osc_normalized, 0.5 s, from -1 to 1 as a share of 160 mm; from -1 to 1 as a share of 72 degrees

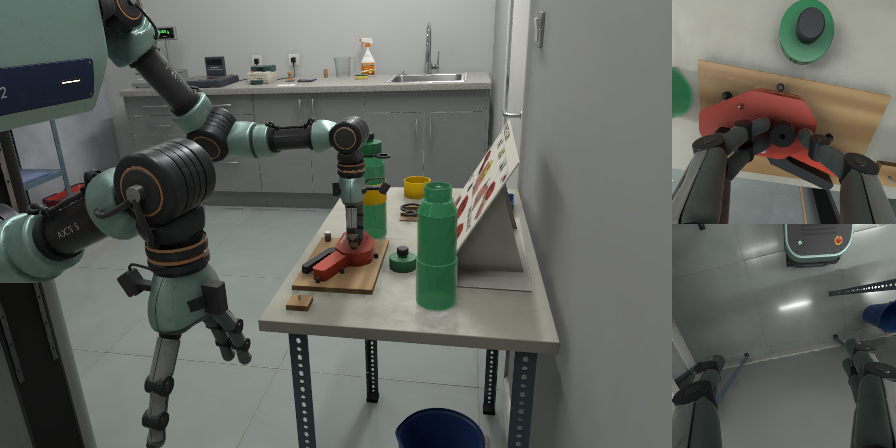R 544 -237 163, 0 0 -100, 0 100 0, 126, tips 0 -75 146, 12 74 147, -12 74 147. L 475 433 64, 0 0 -100, 28 -96 0, 29, tips 0 23 145, 12 -23 147, -12 -22 147. Base. Camera 884 -638 536, -36 86 -36, 93 37 -5

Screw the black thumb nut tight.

[0.000, 0.000, 0.000, 0.000, 0.000, 0.000, -1.00, 0.000, 0.000, 0.000, 0.000, 0.000, 0.000, 0.000, 0.000, 0.000, 0.006, 0.007, 0.001, 0.002, -0.003, 0.669, 0.54, 0.000, 0.000, 0.000, 0.000, 0.000, 0.000, 0.000, 0.000, 0.000, 0.000, 0.000, 0.000]
